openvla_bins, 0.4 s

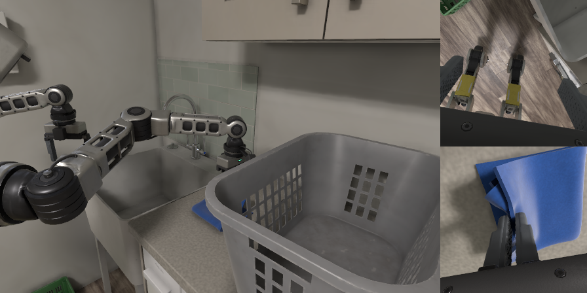R 41 137 874, -3 94 34, -70 22 -68, 7. L -497 37 889, -1 93 35, 100 2 -2, 110. Camera 1436, 1 -93 -36

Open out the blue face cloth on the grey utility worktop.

134 136 138 118 127 132 15 128 128 128 128 128 128 255
